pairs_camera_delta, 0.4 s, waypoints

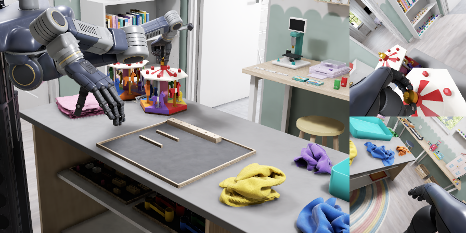R -183 -4 1224, -1 94 35, 93 13 -34, 96, tips 15 -12 123, 21 106 124, 4 106 125, -13 107 122, -28 104 102. L -50 -254 2342, -2 94 35, 48 32 -82, 23, tips 14 -28 125, 24 -67 125, 6 -66 125, -10 -40 65, -21 -39 58. Base. Camera 816, 2 -94 -35

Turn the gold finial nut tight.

R: position x=-1 y=-1 z=+0 rotation rx=+0.0 ry=+0.0 rz=+0.0 thumb thumb_x=+0 thumb_y=+0 thumb_z=+0 | L: position x=-2 y=+0 z=+0 rotation rx=-1.0 ry=+37.2 rz=+14.4 grip=-16 thumb thumb_x=+1 thumb_y=-11 thumb_z=-3 index index_x=-1 index_y=+5 index_z=-1 middle middle_x=+0 middle_y=+4 middle_z=-1 ring ring_x=+0 ring_y=+0 ring_z=-4 little little_x=+1 little_y=-1 little_z=-4 | base forward=+0 left=+0 turn_left=+0.0
